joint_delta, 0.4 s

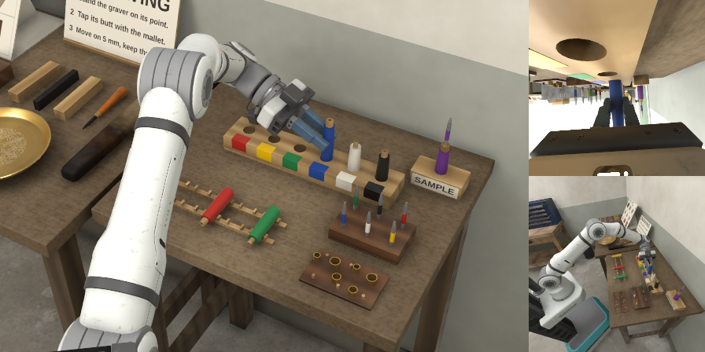R joints 20 55 71 -59 94 -50, 556 -378 77, -62 -69 -38, 75 -66 -1, 20. Torso joints 380. Base. Camera -566 -135 1039, 73 -8 -68, -12 -99 -1

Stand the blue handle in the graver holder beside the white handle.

R500523498501489518492 B500500500
